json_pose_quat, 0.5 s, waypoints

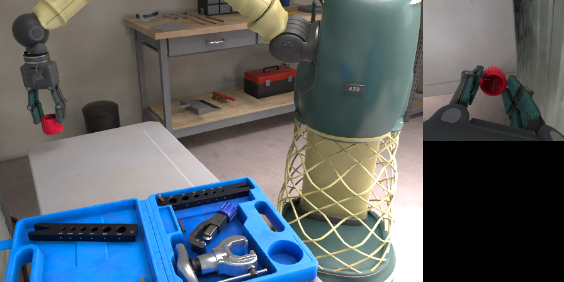R 615 -816 107, -1 0 -100, 32 -95 0, 51. Camera 1447 -67 518, -85 -28 -44, -30 95 -2
{"arm": {"position": [0.615, -0.816, 0.107], "rotation": [0.002, -0.986, -0.165, 0.003], "gripper": 0.051}}

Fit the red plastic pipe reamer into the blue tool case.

{"arm": {"position": [0.668, -0.679, 0.142], "rotation": [-0.001, -0.986, -0.165, 0.004], "gripper": 0.041}}
